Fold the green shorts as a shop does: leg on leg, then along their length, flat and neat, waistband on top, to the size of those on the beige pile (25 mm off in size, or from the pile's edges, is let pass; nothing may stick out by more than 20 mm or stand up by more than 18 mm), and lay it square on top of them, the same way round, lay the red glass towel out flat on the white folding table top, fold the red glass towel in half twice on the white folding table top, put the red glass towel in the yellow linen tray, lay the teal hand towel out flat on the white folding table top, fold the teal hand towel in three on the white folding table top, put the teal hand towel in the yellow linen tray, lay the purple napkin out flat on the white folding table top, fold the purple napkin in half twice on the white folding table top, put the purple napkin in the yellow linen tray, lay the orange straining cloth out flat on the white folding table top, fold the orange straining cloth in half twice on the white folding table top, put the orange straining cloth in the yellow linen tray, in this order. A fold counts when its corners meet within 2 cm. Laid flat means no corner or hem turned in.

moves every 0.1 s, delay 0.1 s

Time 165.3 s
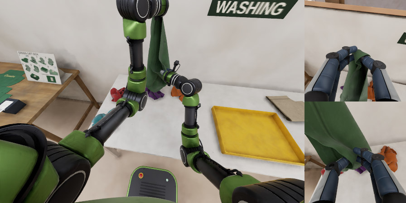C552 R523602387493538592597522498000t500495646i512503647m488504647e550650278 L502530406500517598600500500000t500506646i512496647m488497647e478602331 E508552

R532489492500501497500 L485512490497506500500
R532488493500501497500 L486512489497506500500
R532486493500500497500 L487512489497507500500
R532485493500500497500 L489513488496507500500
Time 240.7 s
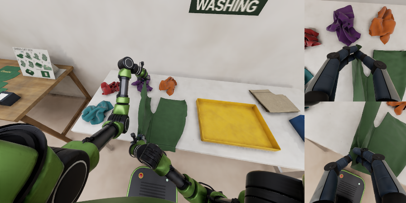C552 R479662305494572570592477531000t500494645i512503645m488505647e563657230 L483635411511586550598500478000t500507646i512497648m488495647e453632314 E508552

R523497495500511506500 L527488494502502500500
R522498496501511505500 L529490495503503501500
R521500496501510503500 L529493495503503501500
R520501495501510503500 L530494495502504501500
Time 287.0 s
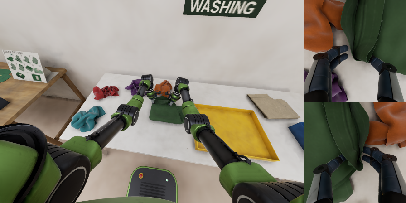C552 R538687398481592534523471593034t500473645i512525646m488525647e554622308 L504687403529592526494529405034t500526645i512475646m488475647e466621321 E508552

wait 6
R500498501t500498500i500503500m500503500 L500499500t500503500i500497500m500497500
R501498503501500501500t500496500i500505500m500505500 L500498503501500499500t500505500i500495500m500496500
R501497506502500502500t500492500i500509500m500508500 L500497506502500498500t500508500i500491500m500492500
R502497507503500502500t500496500i500504500m500504500 L500496508502500497500t500504500i500496500m500496500
R502495508504500502500t500490500i500510500m500510500 L500496509502500497500t500510500i500490500m500490500
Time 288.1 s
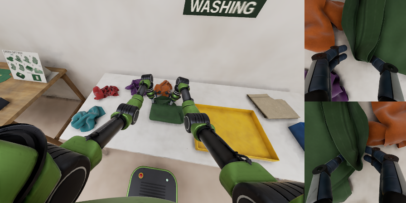C552 R538687399480591535524470592042t500470645i512529647m488529647e554621309 L504687404530592527494530405042t500530645i512471646m488471647e466620322 E508552

R502495509504500502500t500496500i500504500m500504500 L500495510502500497500t500504500i500496500m500496500
R503495509504500502500t500489500i500511500m500511500 L500495510503500497500t500511500i500489500m500489500
R503494509503500502500t500497500i500503500m500503500 L500495510503500497500t500503500i500497500m500496500
R504494509504500502500t500491500i500510500m500510500 L499494510503499497500t500509500i500490500m500490500
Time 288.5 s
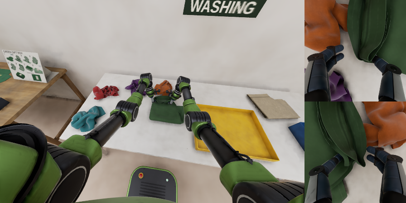C552 R539686403477589539524467591057t500462645i512536647m488536647e555619310 L505686408533590529495532406057t500538645i512464647m488464647e465617325 E508552

R504494508504500502500 L498494509503500497500
R505495506503501502500t500494500i500506500m500506500 L498495507503500497500i500494500
R504495504502500502500 L498495505
R502497502501500501500
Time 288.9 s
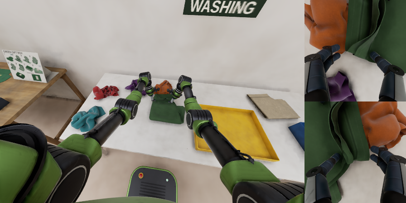C552 R540684406475587543526463589074t500454645i512545647m488545647e557617312 L504684412536587532497536407074t500546645i512455647m488455647e464614326 E508552

R501498500
hold
hold
hold
hold
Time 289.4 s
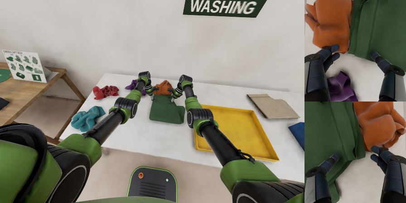C552 R541683407475586543526463589076t500453645i512546647m488546647e557616312 L504684413537587533497537407075t500547645i512454647m488454647e464614327 E508552

R500492498501503501500 L498492498501497498500
R501484497503506503500 L497484498501494496500
R503474496504510505500 L495474498502490493500
R505468496505513507500t500501500i500499500 L494468498503487491500t500499500i500501500m500501500
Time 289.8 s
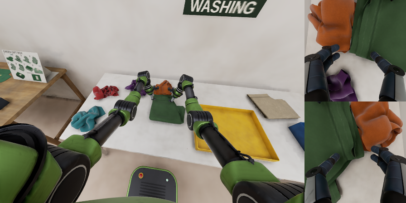C552 R541680407475585546531462587076t500453645i512546647m488546647e557618310 L503681413538586535502537407075t500547645i512454647m488454647e463617325 E508552

R507472496504515508500t500506500i500496500m500496500 L493472497502485491500t500495500i500504500m500504500
R508480496502517508500t500504500i500497500m500497500 L493480498500483492500t500497500i500503500m500503500
R510487496500518508500t500507500i500494500m500494500 L493487498497482493500t500493500i500506500m500506500
R511490496498518508500t500517498i500486499m500486499 L493490498496481493500t500483498i500513499m500513499
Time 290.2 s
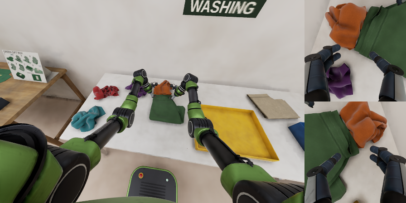C552 R544672406477581554550462578069t500457645i512543647m488543647e559626304 L501672413538581544523538410069t500543645i512457647m488457647e459625320 E508552

R512492495498518508500t500502500i500498500m500498500 L493491497495481494500t500498500i500502500m500502500
R513492493497518507500t500512498i500491499m500491499 L492493495495481494500t500489498i500510499m500510499
R514493492497519507500t500496501i500501500m500501500 L492493495495481494500t500504501i500500501m500500501
R516494491497519507500t500501501i500497500m500496500 L492494494495480494500t500499500i500503500m500504500
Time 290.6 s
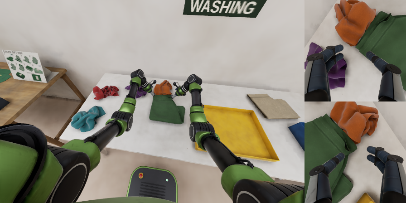C552 R548669405482581556569470566051t500467645i512535646m488535646e561630300 L498669412534581547546530416051t500534645i512465646m488465646e457629316 E508552

R517495491497519507500t500498501 L492494493495480494500t500497500i500503500m500503500
R519496490497518507500t500503500i500496500m500496500 L492495493496481494500t500497500i500504500m500504500
R520496489497518507500t500505499i500497500 L491495492496481494500t500493499i500506499m500506499
R521496487498518507500t500513497i500490498m500491498 L491496492495481494500t500498501i500503500m500503500
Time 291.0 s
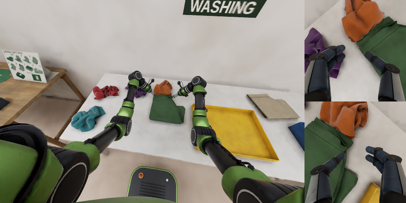C552 R555667402488582556584479549048t500467645i512532646m488532646e564634296 L495668410528582550566521428046t500531645i512469646m488469646e455634311 E508552

R522496487498519507500t500504500i500495500m500495500 L490496491495481494500t500495500i500504500m500504500
R523497486497519507500t500508499i500493499m500493499 L490497491495481494500t500487497i500511498m500511498
R523497485497519507500t500500502i500499501m500499501 L490498490496481494500t500497500i500504500m500504500
R524498485497518506500t500503500i500498500m500498500 L490498489496481494500t500496500i500503500m500503500
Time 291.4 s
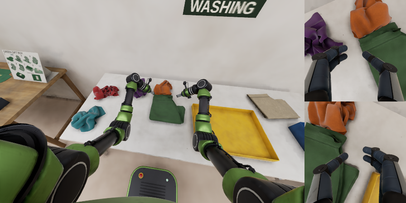C552 R563666398494583555595488529033t500475644i512526646m488525646e566639290 L492667408522583551583512445030t500523644i512476646m488476646e454638306 E508552

R521499486498515506500t500512496i500490498m500490498 L491499490496484495500t500489497i500509498m500509498
R517499489498511504500t500502500i500499500m500499500 L493498492497488497500t500498500i500502500m500502500
R510499493499507503500t500511496i500491498m500491498 L496499495498493498500t500491497i500508498m500508498
R505499496t500493503i500503502m500503502 Lt500508503i500496502m500496502
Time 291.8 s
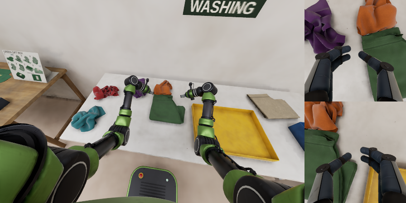C552 R570666393498584554599495513022t500482643i512521645m488521645e568642285 L489666405517585550592505461018t500517643i512481645m488481645e452642301 E508552

hold
R500499499
hold
hold
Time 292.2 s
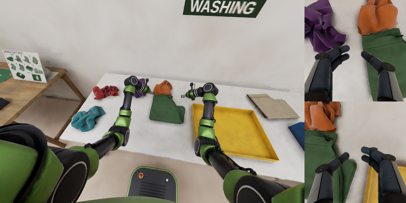C552 R571666393498584553599496511029t500476646i512523647m488523647e568642284 L489666405517585550592504462028t500524646i512478647m488478647e452643301 E508552

Li500499500m500499500
hold
hold
R500499500
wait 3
B499500500
B491498500
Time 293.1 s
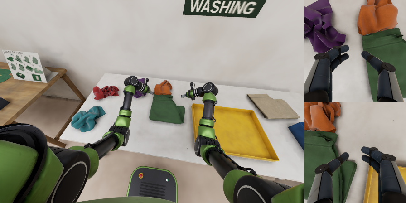C552 R571666393498584553599496511030t500476646i512523647m488523647e568642285 L489666405517585550592504462030t500524646i512477647m488477647e452643301 E508552

B477494500
B462491500
B452489500
B448488500
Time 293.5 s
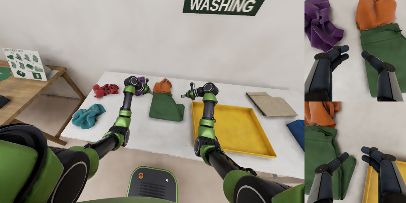C553 R573668390498585553599496511030t500476646i512523647m488523647e571643280 L491669401517585550593504462030t500524646i512477647m488477647e455644295 E508552

B451488500
B460491500
B475494500
B490498500
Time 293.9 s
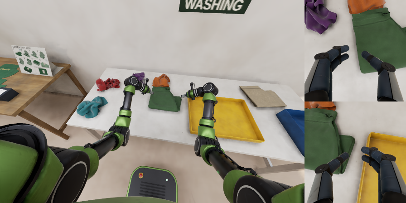C552 R573668394498584554599496510030t500476646i512523647m488523647e569645286 L491668406517585551592505461030t500524646i512477647m488477647e453646303 E508552

R498502503
hold
hold
hold
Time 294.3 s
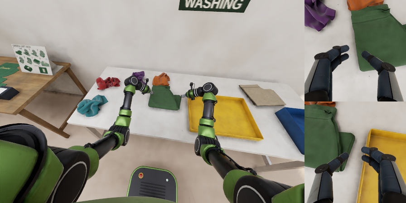C552 R571666395498585553599496510030t500476646i512523647m488523647e567641285 L489666407517585550592504461030t500524646i512477647m488477647e451642302 E508552

hold
hold
hold
hold
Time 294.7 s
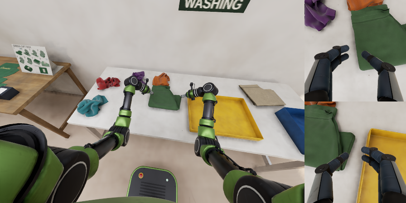C552 R571665394498584554599496510030t500476646i512523647m488523647e567641285 L489665406517585550592504461030t500524646i512477647m488477647e451642302 E508552

hold
hold
hold
Rt500501500i500499500m500499500 L501499499
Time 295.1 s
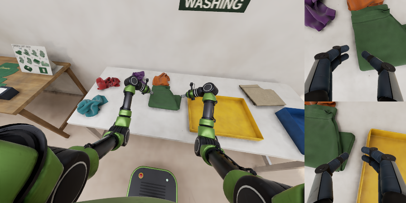C552 R571665393498584553599496510030t500476646i512523647m488523647e567641285 L489666405517585550592504461030t500524646i512477647m488477647e451642302 E508552

R498500503500502500500 L505501498499498500500t500503500i500497500m500497500
R496502507499503501500 L512502497498496500500t500504500i500496500m500496500
R494504512498506501500t500505499i500496499m500496499 L520505496496494500500t500509500i500491500m500491500
R492506516498508501500t500504500i500497500m500497500 L526508495494492500500t500503500i500497500m500497500
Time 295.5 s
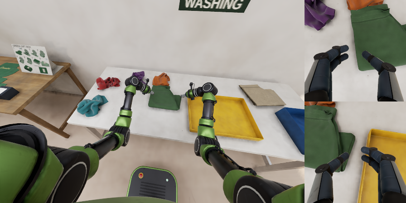C552 R570666395499585553600496508028t500477646i512522647m488522647e567641286 L490666405516585549593504463034t500526646i512475647m488475647e452642302 E508552

R490510517497510501500t500509497i500493498m500493498 L530510494493491500500t500510500i500490500m500490500
R488513518497510502500t500502500i500498500m500497500 L530512494493490500500t500503500i500497500m500497500
R488515518497510502500t500505499i500496499m500496499 L530514494493489500500t500511500i500489500m500489500
R488517517498510502500t500510496i500492497m500492497 L529516495493489500500t500503500i500497500m500497500
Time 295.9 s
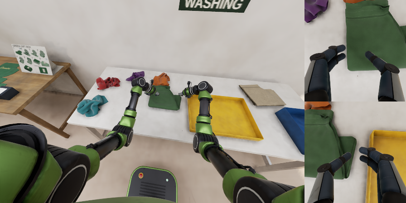C552 R567669401503587550600498498016t500483644i512517646m488517646e565639289 L500670403511589544596502473050t500534646i512467647m488467647e457641302 E508552

R487519516498509501500t500501500i500499500m500499500 L528517495494491500500t500510500i500490500m500490500
R487521515499507501500t500508497i500493498m500493498 L526519496495493500500t500513500i500487500m500487500
R487524513t500497502i500502501m500502501 L524520496
R488525511t500495503i500503502m500503502 L521521496
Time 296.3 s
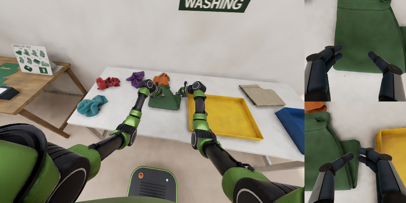C552 R563676407507588547599499487008t500488643i512513645m488513645e563636293 L510676402506592538599500484068t500543646i512458647m488459647e461640303 E508552

R490523508t500493503 L516518497
R492518505 L511514497
R496511502 L506508498
hold
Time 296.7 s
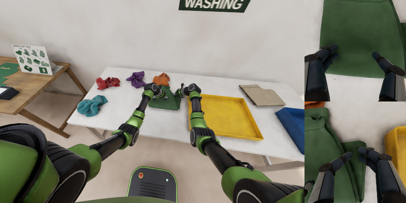C552 R559685410507588547599500486015t500484645i512516647m488515647e561634296 L516683401505593537599500485083t500551646i512451647m488451647e464639302 E508552

hold
hold
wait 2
R500501499
R499502499
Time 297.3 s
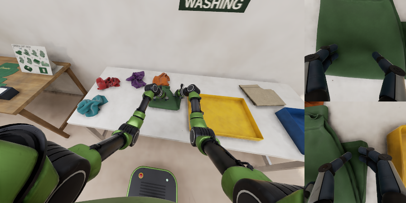C552 R559686411507588547599500486016t500483645i512516647m488516647e561634296 L517684401505593537599500485083t500551646i512451647m488451647e464639302 E508552

R499504499
R499504499
R500505499
R500505499
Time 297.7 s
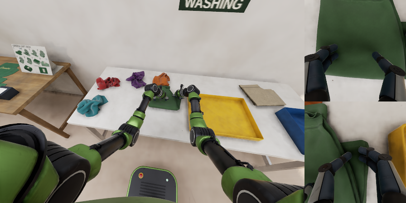C552 R559688411507588547599500486016t500483645i512516647m488516647e561634296 L517684401505593537599500485083t500551646i512451647m488451647e464639302 E508552

R500505499
R500505499
R499505499
R499505499
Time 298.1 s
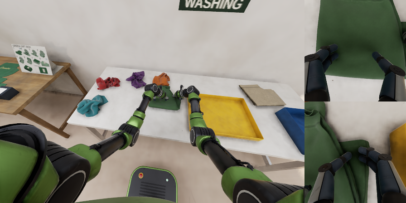C552 R559690411507588547599500486016t500483645i512516647m488516647e561634296 L517684401505593537599500485083t500551646i512451647m488451647e464639302 E508552

R499505499m500501500
R499506499
R499499499
hold
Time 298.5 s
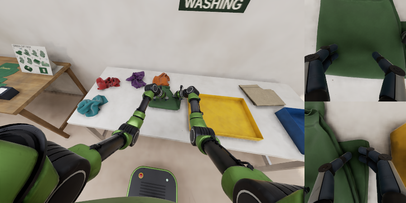C552 R559691412507588547599500486015t500483645i512516647m488515645e561633297 L517684401505593537599500485083t500551646i512451647m488451647e464639303 E508552

hold
Rm500501501
hold
hold
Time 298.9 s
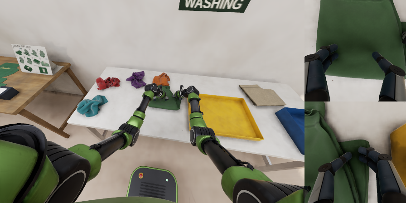C552 R559690411507588547599500486016t500483645i512516647m488516646e561634296 L517684401505593537599500485083t500551646i512451647m488451647e464639302 E508552

Rm500501501
L500500499
L500501499
L499503499
L499505499
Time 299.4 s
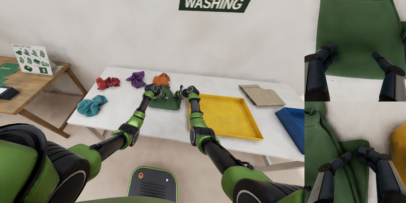C552 R559690411507588547599500486016t500483645i512516647m488516647e561634297 L517684401505593537599500485083t500551646i512451647m488451647e464639302 E508552

Rm500502501 L499505499
L499505499
L500505499
L500506499
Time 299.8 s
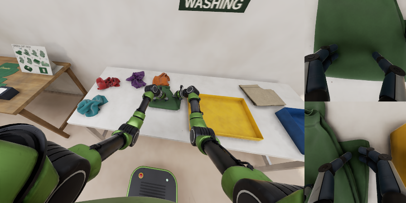C552 R559690411507588547599500486016t500483645i512516647m488516647e561634297 L517686401505593537599500485083t500551646i512451647m488451647e464639302 E508552

L500506499
L500506500
L500505500
L500505500
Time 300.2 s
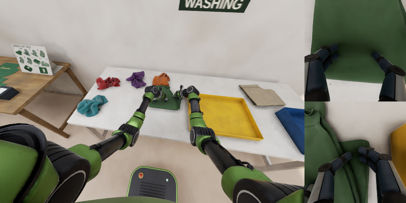C552 R559690411507588547599500486016t500483645i512516647m488516647e561634297 L517689401505593537599500485083t500551646i512451647m488450647e464639302 E508552

L500505499
L500506499
R500499499 L500499499
Lm500501500
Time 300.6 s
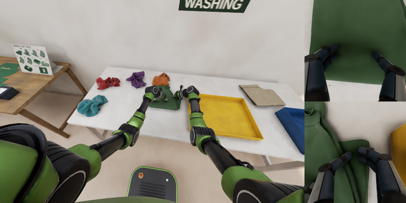C552 R559690411507588547599500486016t500483645i512516647m488516647e561634297 L517690401505593537599501485084t500551646i512451647m488449646e465639303 E508552

Lt500500499
hold
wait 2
R499500500 L499501498500500501500
Rm500501500 L499502497501500503500t500500501
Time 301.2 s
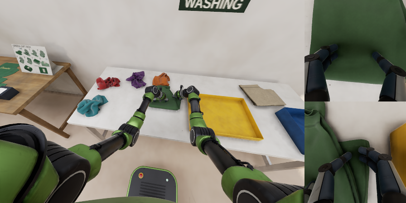C552 R559690411507588547599500486016t500483645i512516647m488516647e561634297 L517689401505593537599500485084t500551645i512451647m488450646e464639302 E508552

R499500499 L499502495501500503500
L499501493500500503500
R500500499 L499501491500500502500
L499501490
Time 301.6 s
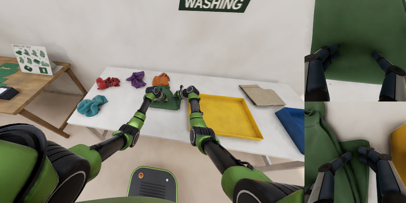C552 R559690411507588547599500486016t500483645i512516647m488516647e561634297 L516690400502593538599504485084t500551646i512451647m488450646e465640301 E508552

R500500499 L498501490m500501501
L498501491
L498501492
Rm500501501 L499501493t500500499
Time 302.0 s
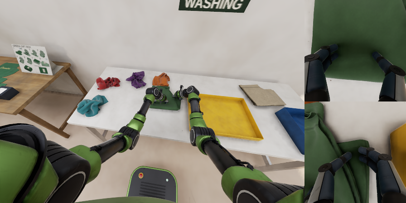C552 R559690411507588547599500486016t500483645i512516647m488516646e561634297 L516690397501593538599505485083t500551646i512451647m488451647e464641299 E508552

hold
hold
Lm500499500
hold
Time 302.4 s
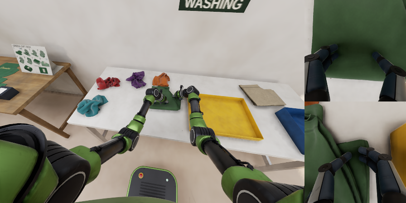C552 R559690411507588547599500486016t500483645i512516647m488516647e561634297 L516690396501593538599505485083t500551645i512451647m488451647e464642298 E508552

hold
R499500497 L499501497t500500501
R499501493 L498502493
R498502488 L497502487m500499499
R497503482499500500500 L497503481499500500500
R496505478 L496505477
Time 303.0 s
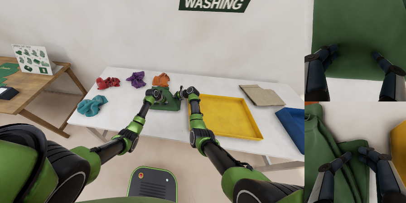C552 R559690409507588547599500486016t500483645i512516647m488515647e561635295 L516690394501593538599505485083t500551646i512451647m488450647e463643296 E508552

R496507476498500500500 L496506476
R496509476 L496507476498499500500
R496510476m500503501 L496508476
R496511475498500501500m500504502 L496509475
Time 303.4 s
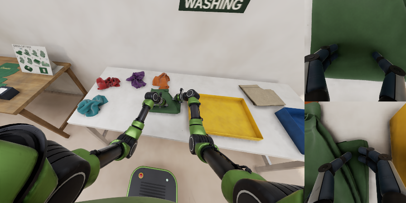C552 R558691402507588546599499486015t500483645i512516647m488514645e560640289 L515690387501593537599504486084t500551646i512451647m488450646e462647291 E508552

R496512474m500506503 L496510475m500500501
R496512474497500501500 L496510474498500501500
R496513474m500508504 L495511474
R496514473497500501500m500509504 L495512473t500501500m500501501
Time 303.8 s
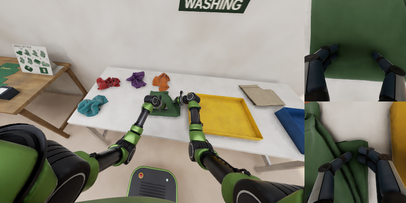C552 R557691395507589546599499486014t500483645i512516647m488512644e559645282 L514691379501593537599504486083t500550646i512451647m488449646e460650285 E508552

R496515472m500510505 L495512473497499500500
R496516472497501501500m500511506 L495512473
R495516472m500513506 L495513473m500502502
R495517471496500501500m500514507 L495513472497500501500
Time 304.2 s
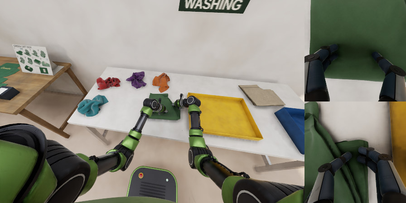C552 R555691387507589545599500486014t500483645i512516647m488511644e558648276 L513691372501593536599504487083t500550645i512451647m488449646e457652279 E508552

R496517470m500515507 L495513472t500502500
R496517470496500501500m500516507 L495513472m500503502
R496518470m500517507 L495513472497499500500m500503501
R496518470496500501500m500518508 L496513472
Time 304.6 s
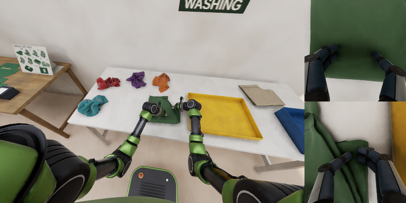C551 R555692382507590544599500486014t500483645i512516647m488511644e559652271 L512691366500593536599505487084t500551645i512451647m488449647e456655275 E508552

R496518470496500501500m500519508 L496513472m500503501
R496518470496500501500m500520508 L495513472497500500500
R496519470496500501500m500521508 L495513472m500503501
R496519470m500522508 L495513472497499500500
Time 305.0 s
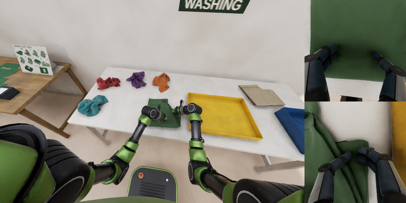C551 R553692373507590543599499486014t500483645i512516647m488512644e558654264 L511691358500594535599505488084t500551645i512451647m488450647e453656268 E508552

R495519469496500501500m500523508 L495513473497499500500
R495519469t500500501m500523508 L495513473
R496519469496500502500m500523508 L495513473497499500500
R496519469496501502500m500523508 L496512473t500501501
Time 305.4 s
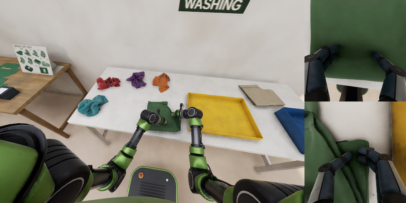C551 R552691365507591542599499486014t500483646i512516647m488514645e557656256 L510691349500594534599504488084t500551645i512451647m488450646e450657262 E508552

R496519469496501502500 L496512473497499500500
R496518472m500523507 L496512475497500500500
R497518476496500502500t500499500 L496512479497500500500
R499518481 L497512484
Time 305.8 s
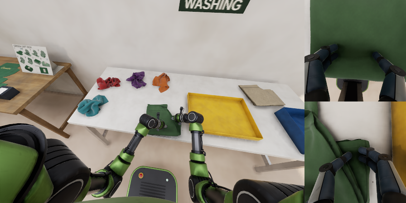C551 R550691356507591540599499486015t500483646i512516647m488515646e556657248 L509691341500594533599504489084t500551646i512451647m488450646e446657256 E508552

hold
L498512495
hold
Rt500499500
Rt500499499
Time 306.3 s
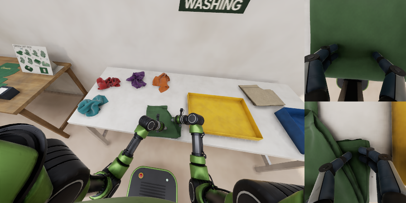C551 R550691353506592539599499486016t500483645i512516647m488516646e556657245 L508691338500595532599504489084t500552646i512451647m488450646e444657253 E508552

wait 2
Rt500499500
Lt500499500
Rt500500501
R501516495 L499508498
R500511495 L499500498
R500508495 L499492501
L498486507500500500500m500501501
